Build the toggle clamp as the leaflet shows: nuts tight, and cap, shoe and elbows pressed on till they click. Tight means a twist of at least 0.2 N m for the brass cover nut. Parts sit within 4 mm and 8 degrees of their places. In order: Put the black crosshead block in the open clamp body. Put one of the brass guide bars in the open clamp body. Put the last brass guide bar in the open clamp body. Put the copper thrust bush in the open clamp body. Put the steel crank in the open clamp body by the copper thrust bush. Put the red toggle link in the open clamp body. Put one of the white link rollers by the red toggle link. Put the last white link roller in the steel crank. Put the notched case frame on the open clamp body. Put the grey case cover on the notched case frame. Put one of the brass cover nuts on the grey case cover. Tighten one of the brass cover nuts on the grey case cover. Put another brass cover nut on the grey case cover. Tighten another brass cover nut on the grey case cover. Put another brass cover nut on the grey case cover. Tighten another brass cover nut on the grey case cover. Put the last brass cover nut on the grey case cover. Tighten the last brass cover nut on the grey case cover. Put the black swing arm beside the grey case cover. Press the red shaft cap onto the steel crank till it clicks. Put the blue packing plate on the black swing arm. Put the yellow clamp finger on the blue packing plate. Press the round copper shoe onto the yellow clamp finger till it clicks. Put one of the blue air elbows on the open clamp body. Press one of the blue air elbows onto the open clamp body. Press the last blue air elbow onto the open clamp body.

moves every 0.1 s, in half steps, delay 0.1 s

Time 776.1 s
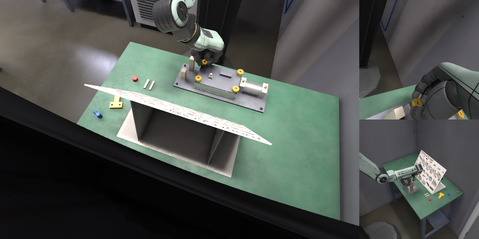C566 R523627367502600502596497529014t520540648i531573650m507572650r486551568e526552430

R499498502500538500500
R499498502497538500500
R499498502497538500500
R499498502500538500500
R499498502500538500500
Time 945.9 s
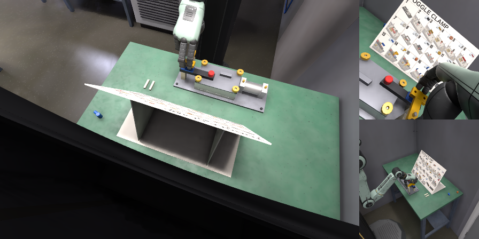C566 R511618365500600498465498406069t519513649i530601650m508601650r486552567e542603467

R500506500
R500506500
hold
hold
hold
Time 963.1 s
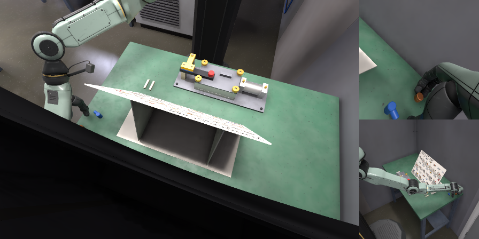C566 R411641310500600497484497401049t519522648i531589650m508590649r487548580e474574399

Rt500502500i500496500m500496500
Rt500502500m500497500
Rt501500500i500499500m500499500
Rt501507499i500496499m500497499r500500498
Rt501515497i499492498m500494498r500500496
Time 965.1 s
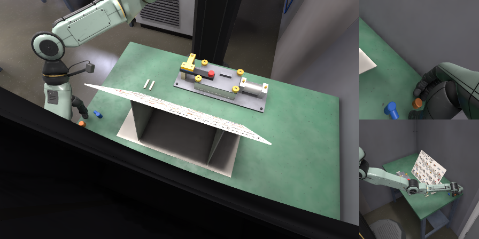C566 R411641310500600497484497401032t519531649i531581650m508582650r487548580e474575399

hold
R500500497
R498498493
hold
hold
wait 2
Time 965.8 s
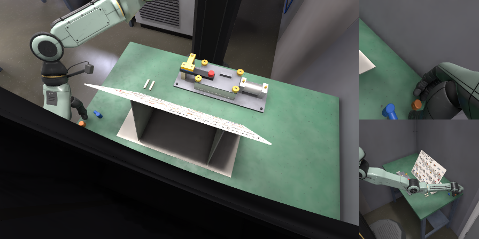C566 R411641310500600497484497401032t519531649i531581650m508582650r487548580e473573398

Rt500503500i500496500m500497500
Rt500504500i500495500m500495500
Rt500504500i500495500m500495500
Rt500504500i500495500m500495500
Rt500504500i500495500m500495500
Rt500504500i500494500m500495500
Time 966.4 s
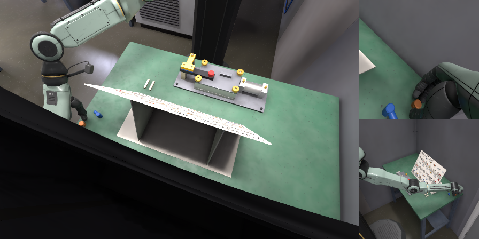C566 R411641310500600497484497401023t520535649i531576650m508577650r487548580e473573398

Rt500504500i500494500m500495500
Rt500504500i500494500m500495500
Rt500501500i500499500m500499500
Rt500508498i499497498m500497498r500500499
Rt501515495i498494497m500494496r500500496
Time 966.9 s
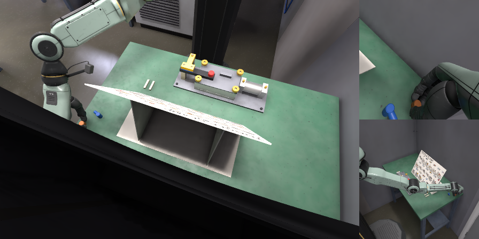C566 R411641310500600497484497401013t520538649i531569651m508571651r487548580e473573398

Rt502519493i498491496m499491495
Rr500500496
Ri499491497m499491496r500500497
Rr500500497
Rt501517495r500501497
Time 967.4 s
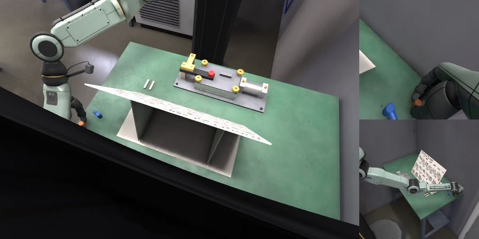C566 R411641310500600497484497401009t520541648i531568649m507570649r487548574e473573398

hold
Rr500501497
hold
Rr500501497
hold
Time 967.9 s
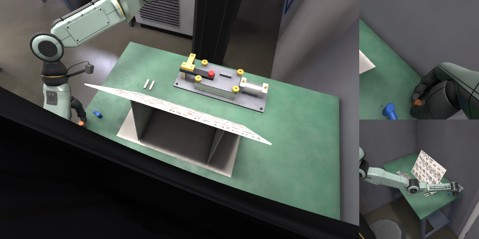C566 R411641310500600497484497401009t520541648i531568650m507570649r487550570e473573398

hold
Rt500517494r500501499
hold
hold
hold
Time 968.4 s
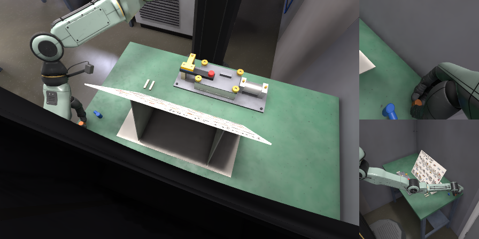C566 R411641310500600497484497401009t520541648i531568650m507570649r487551567e473573398

hold
R500498500
R500496500
R500490503
R502488507
R503486510
R503484512
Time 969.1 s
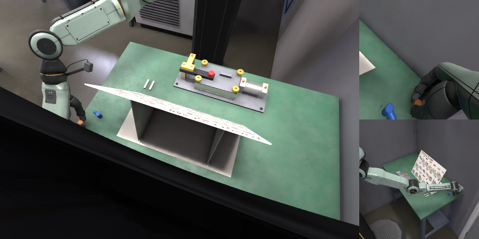C566 R411640310500600497484497401009t520541648i531568650m507570649r487551567e474575399

R504488511
R504494508
hold
hold
hold
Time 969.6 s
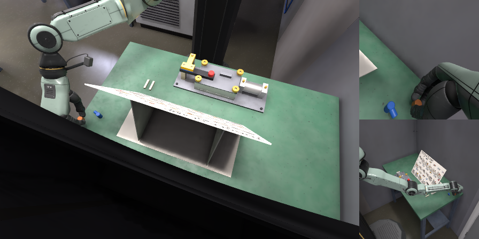C566 R411637313500600497484497401009t520541648i531568650m507570649r487551567e475578401

hold
R502494501
R500484500e500484500
R500470500e500464497
R500454500e501454498
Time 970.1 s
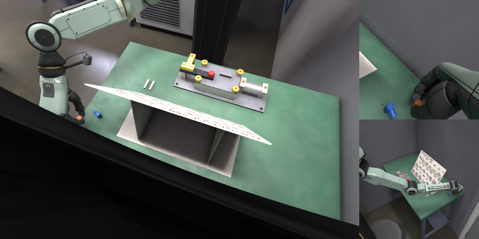C566 R411634312500600497484497401009t520541648i531568650m507570649r487551567e475577401

R502448501e500456500
R500448500e501458498
R500456500e501460498
R500460500e501458498
R500460500e501456498
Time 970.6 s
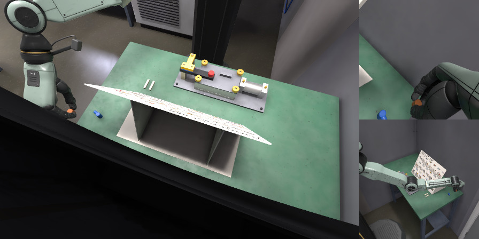C566 R412622313500600497484497401009t520541648i531568650m507570649r487551567e475565401

R500456500e501456498
R500460500e500458500
R500474500e501462498
hold
hold
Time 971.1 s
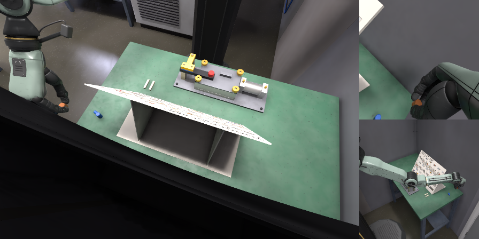C566 R411612313500600497484497401009t520541648i531568650m507570649r487551567e475553401

hold
hold
hold
R509498512
R519498524
R531500538500496500500
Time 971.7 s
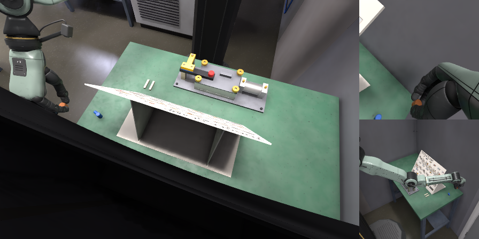C566 R412612313500600497484497401009t520541648i531568650m507570649r487551567e476555402

R540500547
R548500556501496498500
R553500562503494500500
R557500567503494500500
R559500574501494498500
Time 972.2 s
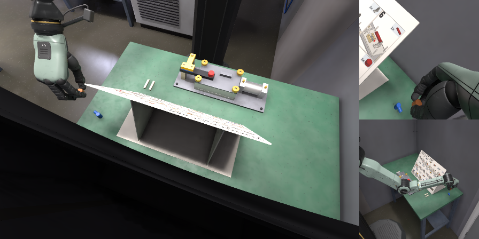C566 R422612325500600497487497401009t520541648i531568650m507570649r487551567e487572413

R563500577501492498500
R563502577502492497500t499516495i498491497
R561502575502492497500
R562502571502492497500
R568502563502494497500
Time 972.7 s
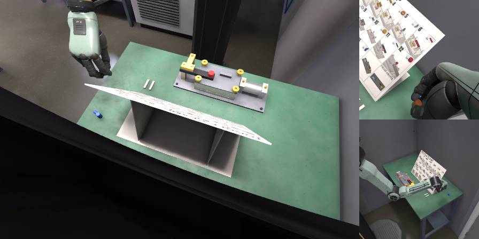C566 R441612348499600497494497400009t519541648i531567649m507570649r487551567e501587428

R572502551501494498500
R576502539501494498500
R578502529502494497500t501517494
R582502521501494498500
R581504518501494498500
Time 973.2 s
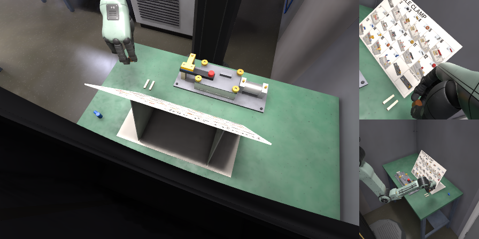C566 R459612360500600497499497400009t519541648i531567649m507570649r487551567e516594440

R581504518501494498500
R582502517501494498500
R582502517501494498500
R582504517501494498500
R581504515500494497500
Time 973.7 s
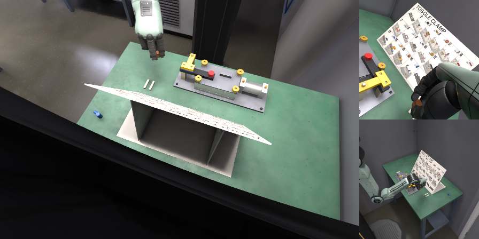C566 R484613366500600498505498400009t519541648i531567649m507570649r487551567e530598449

R578502516500494497500
R568502516
R553504512500498500500
R544506508
R535506506
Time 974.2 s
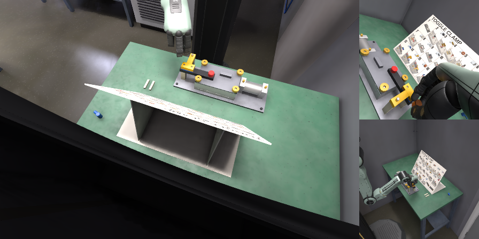C566 R504613370500600498509498400009t519541648i531567649m507570649r487551567e541598460

R529504504500498497500
R525504504
R520504503
R513504502t502517494
R509502502
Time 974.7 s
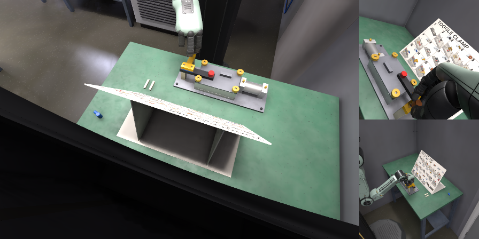C566 R511615371501600498509498400009t519541648i531567649m507570649r487551567e544598466

hold
hold
hold
R500502500
R500504500
R500506500
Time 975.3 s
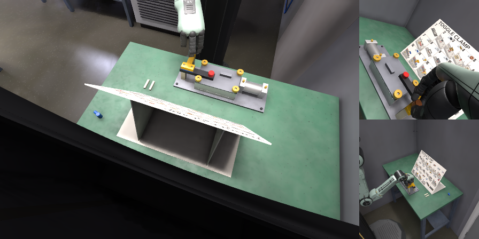C566 R513615372501600498510498400009t519541648i531567649m507570649r487551567e544598467

R500504500
R500502500
hold
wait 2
R502502501
R502504501
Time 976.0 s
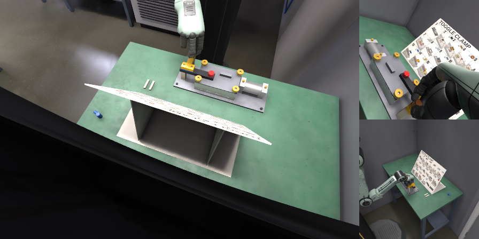C566 R513616372501600498510498400009t519541648i531567649m507570649r487551567e544598467

R500504500
R500504500
R500504500
R500504500
R499504502
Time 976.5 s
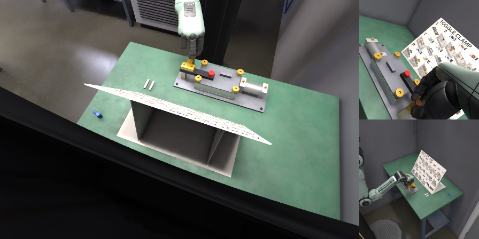C566 R513618372501600498510498400009t519541648i531567649m507570649r487551567e545598468

R500504500
R500504500
hold
hold
Rt502517494i497491496m501491496
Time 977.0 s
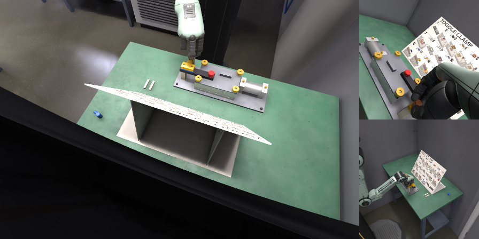C566 R513619372501600498510498400009t519541648i531567649m507570649r487551567e545598468

hold
hold
Rt503521493i498490496m499490496
R502502501
R502504501m499489496
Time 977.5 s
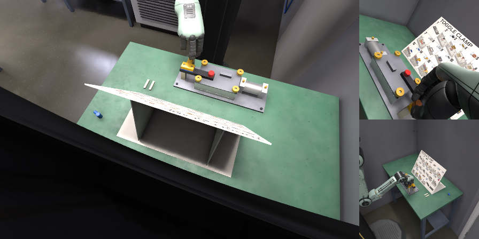C566 R513619372501600498510498400009t519541648i530567649m509570649r487551567e545598468

R501504498
R500504500
R500504500
hold
hold
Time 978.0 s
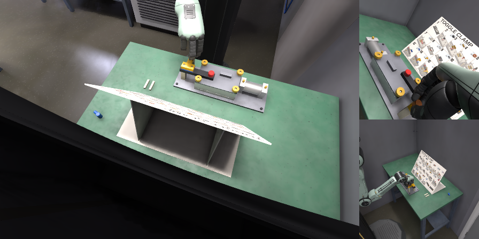C566 R513619372501600498510498400009t520541648i530567649m508570650r487551567e545598468

hold
R500504500
R500506500
R500508500
hold
hold
R500508500
hold
hold
hold
R500510500
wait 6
R500506500
R500504500
R500502500
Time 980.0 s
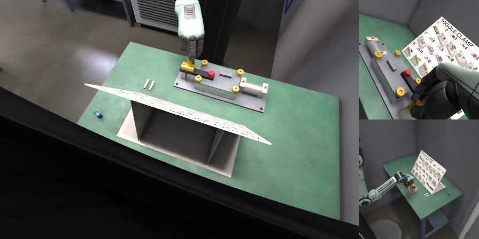C566 R513619372501600497510497400009t520541648i530567649m508570650r487551567e545598469

R500500500
R500498500
R500496500
R500496500i498491497m499489495
R500496500
hold
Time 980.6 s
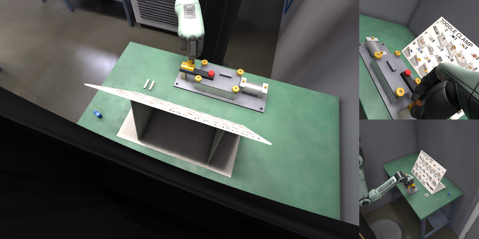C566 R513619372501600498510498400009t520541648i530567649m508570650r487551567e545598468

hold
Ri498490496m500488494
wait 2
R500500500
R500502500
R499502502
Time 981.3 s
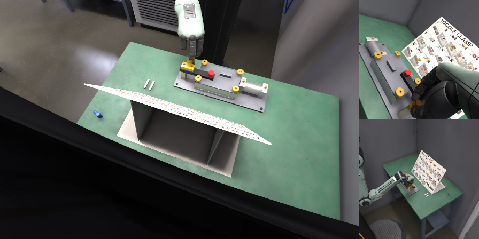C566 R513619371501600498510498400009t520541648i530567650m508570650r487551567e545598468

R500502503
hold
R500500500
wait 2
Rt501511497i499495499m500494498
Rt501500500i500499500m500499500
Rt500499500i500501500m500501500
hold
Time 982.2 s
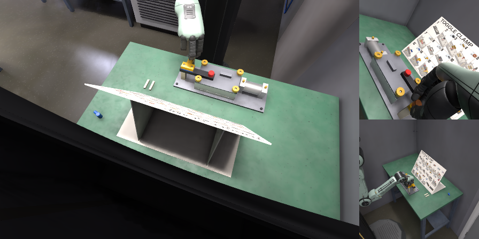C566 R513619372501600498510498400011t520540648i531568650m508571650r487551567e545598468

Rt500500499i500501499m500501499
Rt500499500i500501500m500501500
Rt500496500i500506500m500505500r500500501
Rt500493500i500511500m500508500r500498506
Rt500495500i500510500m500507500r500499506
Ri500505500m500503500r500499506
Rr500499506
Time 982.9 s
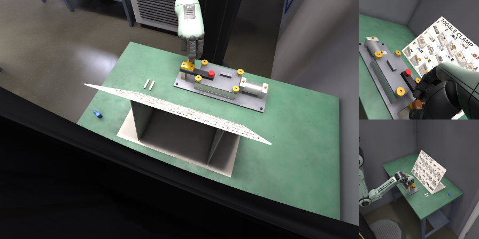C566 R513619372501600498510498400027t520533648i531579650m508579650r487550572e545598468

Rr500499505
Rr500499504
hold
hold
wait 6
R500496500
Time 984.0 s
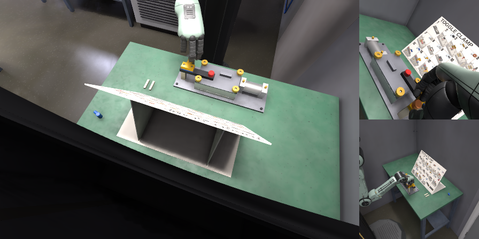C566 R513619372501600498510498400029t520533648i531580650m508580650r487548580e545598468

R500492500
R500486500
R498482499
R494480498500502500500
R485480496
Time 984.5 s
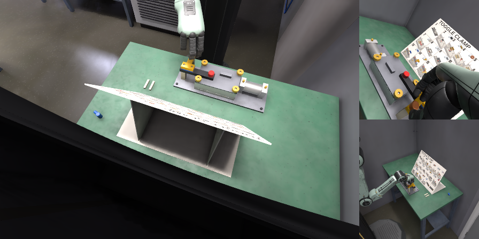C566 R513616372501600498509498400029t520533648i531580650m508580650r487548580e545598467

R464484491500504500500
R442492487500508500500
R422498481499510502500
R411500479499510502500
R408502479500512500500
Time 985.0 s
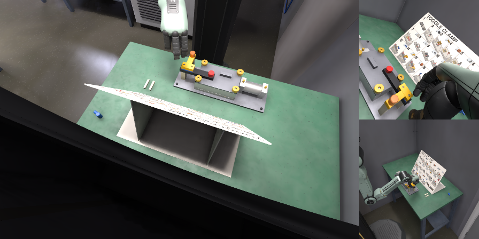C566 R501613369501600497504497400029t520533648i531580650m508580650r487548580e540598459

R407502481502512501500
R407502481500512503500
R408502479499512502500
R407502478499512502500
R406502475499512502500
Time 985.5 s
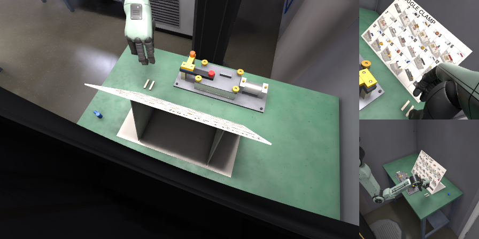C566 R472614362501600497492497400029t520533648i531580650m508580650r487548580e526597446

R410504473499512502500
R418506469499512502500
R433510460500514503500
R444516451499516504500
R450520443498516503500
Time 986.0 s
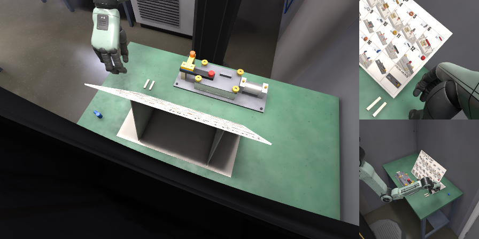C566 R450616353501600497480497402029t520533648i531580650m508580650r487548580e512593436

R454520438499518502500
R458522436499518502500
R458524436499516502500
R458522436499516502500
R458520436498518503500
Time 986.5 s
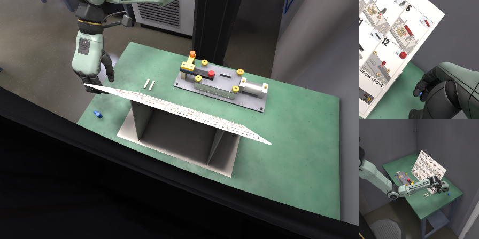C566 R436622336501600497464497407028t520533648i531580650m508580650r487548580e504587425

R461522441498516503500
R468520449499514504500
R477514463500510503500
R488508476499506502500
R495504486
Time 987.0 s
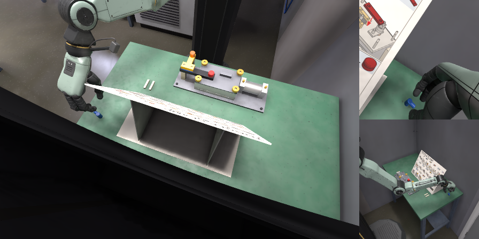C566 R427627323499600498453498412028t520533648i531580650m508580650r487548580e497579415

hold
hold
hold
hold
Rt499496501i499506502m500495497
Rt499482503i496521503m499481483
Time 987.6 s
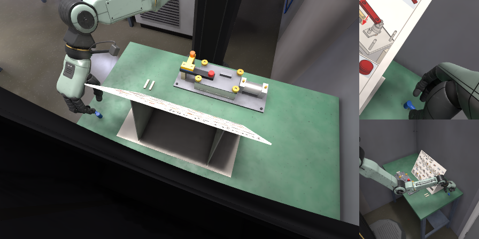C566 R427627322499600497452496412029t520532648i531580650m508580650r487548580e496578414

Rt499466502i494531502m499476464
Rt500463498i493532498m500479454
Rt501473496i493524496m501493462
Ri495513496m501499479
Rm501500492
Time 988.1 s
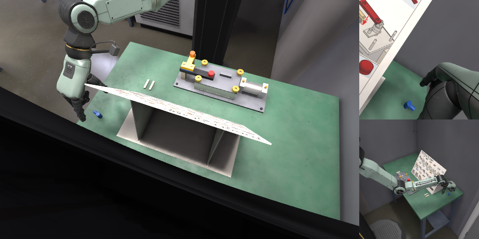C566 R427627322499600497452496412075t519492649i523620650m507552599r487548580e496578414

Rm500500497
hold
Rt500501500i500499500
R500502500t500505501i500496500
R498502499t500508501i500494500
R498504496500502500500t500510501i499495499
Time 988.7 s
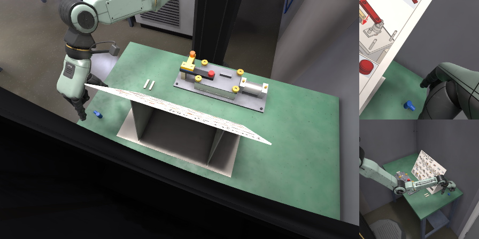C566 R427627322499600497452496412076t520489648i520615651m508553590r487548580e496578414

R498504496t499510500i499498498
R498506496t500510500
R498508496t500510500i500497499
R498508496t500510500i500493500
R499506494500502500500t500511500i500491500
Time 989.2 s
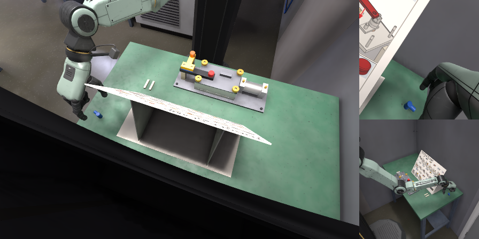C566 R426629321499600497452497413056t520505649i519608650m508553590r487548580e496578413

R499506494t500510500i500490500
R498508496t500510500i500490500
R498508496t500509500i500489500
R498508496t500509500i500489500
R499508494497502500500t500509500i501489500
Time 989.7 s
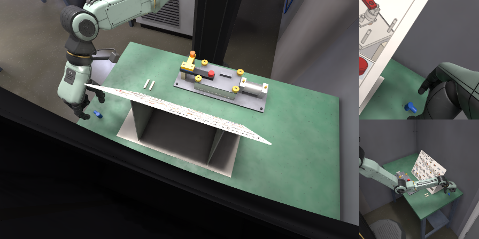C566 R426631320499600497451497413035t519520649i519594650m508553590r487548580e495577412

R499508494t500510500i500494500
R500508497t500503500i500494500
R500506497t500503500i500495500
R500508497t500502499i500495499
R498508496t500508498i501491498m500500498r500500498
